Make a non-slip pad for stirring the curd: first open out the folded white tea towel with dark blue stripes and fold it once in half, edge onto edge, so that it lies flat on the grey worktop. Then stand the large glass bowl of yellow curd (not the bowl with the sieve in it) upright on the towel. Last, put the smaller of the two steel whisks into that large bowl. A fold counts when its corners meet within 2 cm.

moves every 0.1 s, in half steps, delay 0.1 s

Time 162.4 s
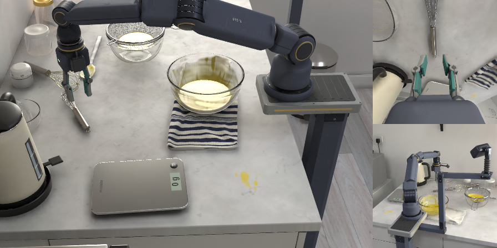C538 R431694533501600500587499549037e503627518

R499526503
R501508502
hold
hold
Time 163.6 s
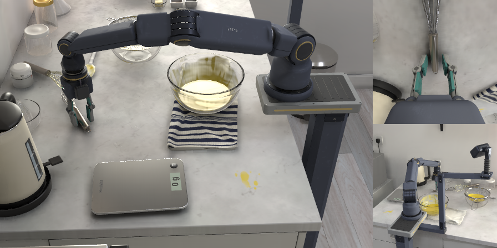C538 R431714533500600500587500549034e500636516

hold
R502498499500500500466
hold
R500500500
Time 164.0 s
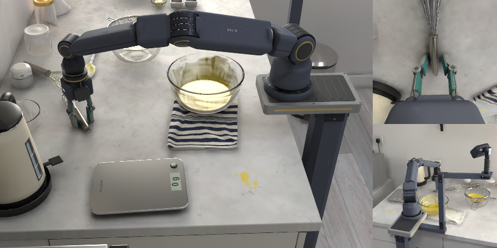C538 R431714533500600500587500549034e500636516

hold
hold
hold
hold
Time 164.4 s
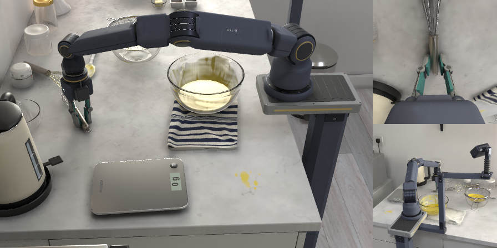C538 R431714533500600500587500549017e500636516

hold
hold
hold
hold
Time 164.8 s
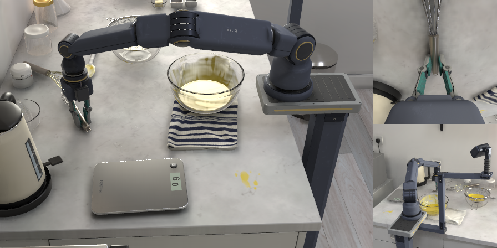C538 R431714533500600500587500549016e500636516

hold
R504476502
R508452502
R517438501
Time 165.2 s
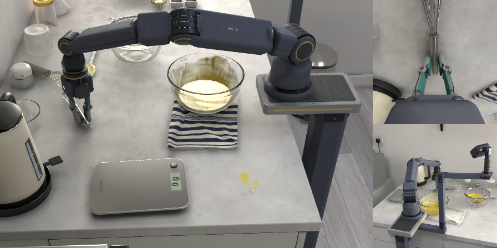C538 R431711533500600500587500549016e500635516

R530434503
R550426505499502498500e541438482
R565422507496502498500e552430482
R572424508495500496500
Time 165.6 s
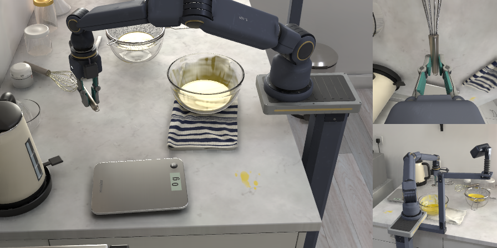C538 R440696534500600499587501549016e507623513

R575428508
R583438510495500496500
R592448512491500494500
R597462514490502492500
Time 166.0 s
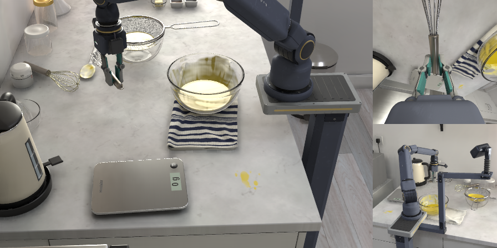C538 R457681536502600494587501549016e521606512

R601472512490502492500e569446517
R605480511489500493500e572450522
R609482511488500491500
R609484511489502490500
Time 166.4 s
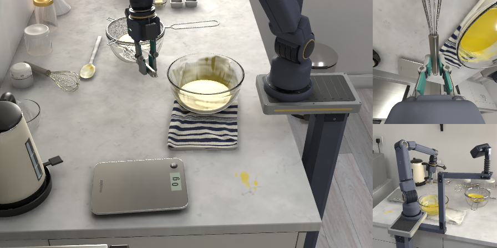C538 R480675539506599486588501548016e538593517

R609486514489502490500e589452574
R610486515488500491500e601454621
R605488516488500491500e604468652
R592504512484500489500e573490613
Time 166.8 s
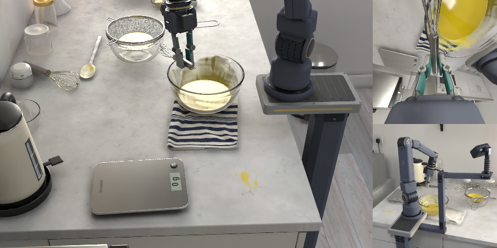C538 R507672542512596476588501547016e564581544

R575522508478502487500e526500538
R559540504474502483500e460502449
R542548503472502482500e398514393
R525546503475502485500e377530404
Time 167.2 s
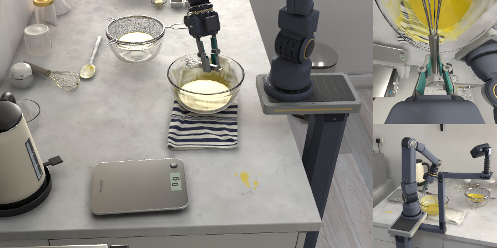C538 R520678543521589460589500546016e564581545

R515544502479502489500e391536447
R510540501487502494500e424530478
R505536501e452522490
R504534502
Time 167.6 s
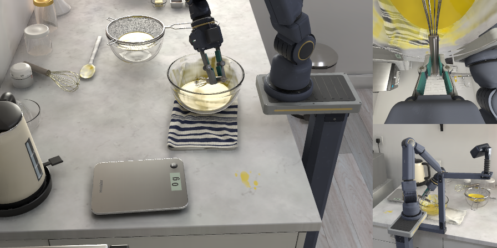C538 R523687543526581447590500544016e541587532

R502530503
R501518502
R500506500
hold
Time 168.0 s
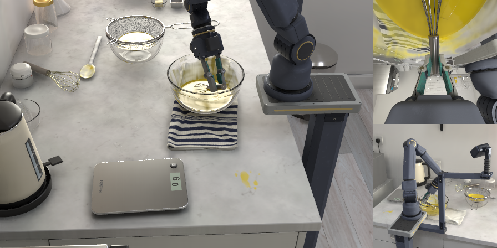C538 R523693544526581448590500545016e534591531

hold
hold
R500500500500500500520
hold
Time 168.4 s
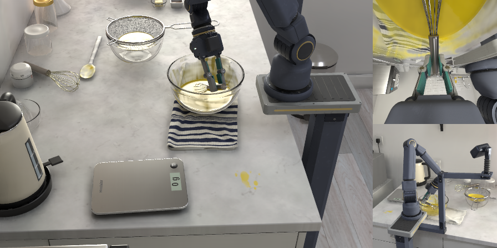C538 R523693544526581448590500545016e534591531

hold
hold
hold
hold
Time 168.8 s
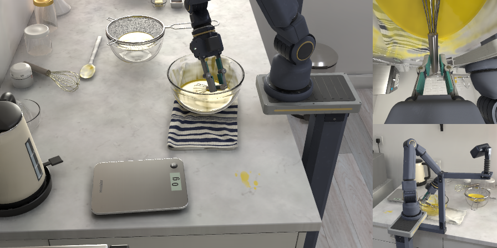C538 R523693544526581448590500545024e534591531

hold
hold
hold
hold
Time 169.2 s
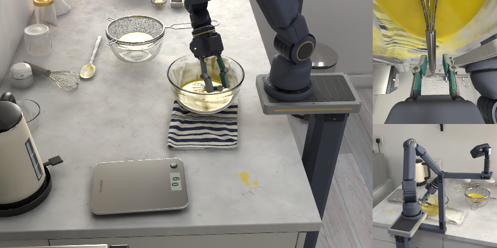C538 R523693544526581448590500545036e534591531

R494480513
R485458525
R481440530
R481426526
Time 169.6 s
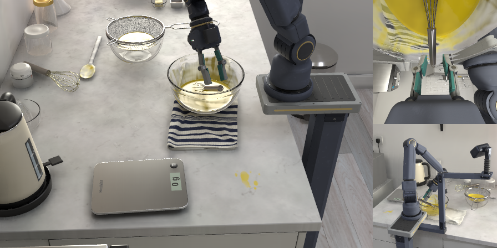C538 R521687547526581448590500544036e536589532

R481416514e554478512
R483412503e558478514
R486414499e558480519
R486420499
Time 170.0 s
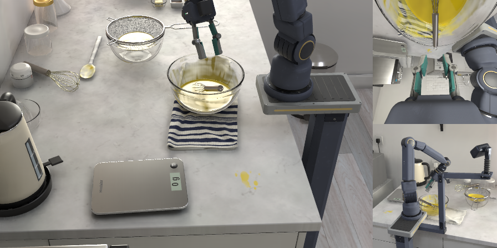C538 R517668550526582448590500544036e548584535

R487436498
R492454498
R496476498
hold
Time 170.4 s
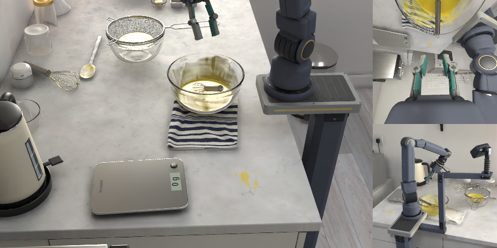C538 R515656550526582448590500545036e557582540

hold
hold
hold
hold
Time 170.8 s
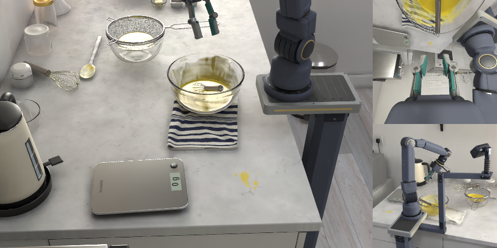C538 R515655550526581448590500545036e557582540

hold
hold
hold
hold
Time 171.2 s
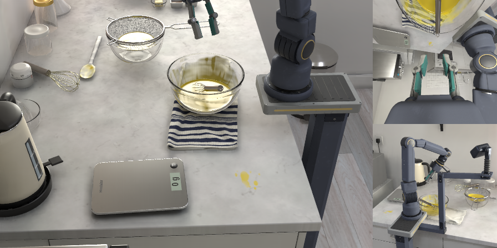C538 R515655550526581448590500545036e557582540

hold
hold
hold
hold
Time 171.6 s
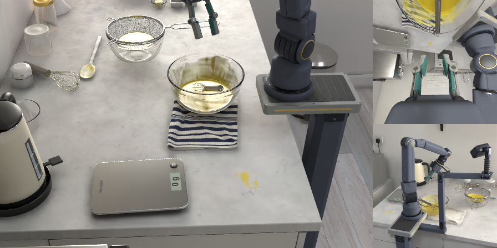C538 R515655550526581448590500545036e557582540

hold
hold
hold
hold
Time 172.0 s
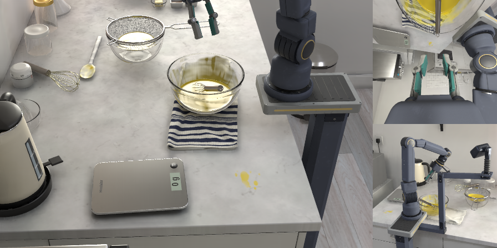C538 R515655550526581448590500545036e557582540

done
